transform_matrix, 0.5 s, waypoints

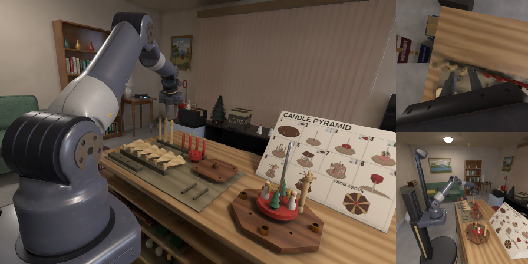R 665 322 1062, 30 17 -94, 50 -87 0, 31. Base. Camera -52 -377 1287, 77 57 -30, 61 -79 7
matrix: 0.814 0.500 0.296 0.665 0.470 -0.866 0.171 0.322 0.341 0.000 -0.940 1.062; gripper: 0.031
base: 0.000 0.000 0.000

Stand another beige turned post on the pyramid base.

matrix: 0.814 0.500 0.296 0.666 0.470 -0.866 0.171 0.323 0.342 0.000 -0.940 1.014
